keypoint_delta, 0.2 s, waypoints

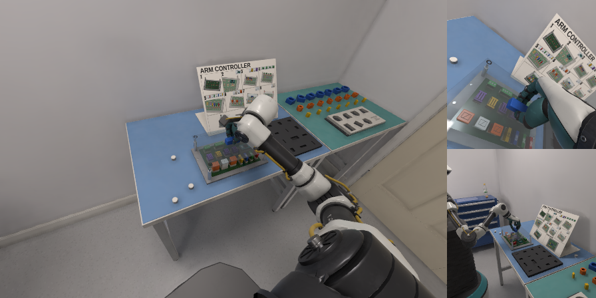R 74 465 490, -1 100 0, -37 0 93, 16, tips 12 29 124, 21 59 126, 4 60 126, -10 43 56, -22 42 51. Base. Head -36 40. Camera 574, 6 73 68, 100 -9 0

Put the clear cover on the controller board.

R502500500495500513505500487t504536483i498477489m501484492r501500500l501499501 B500500500
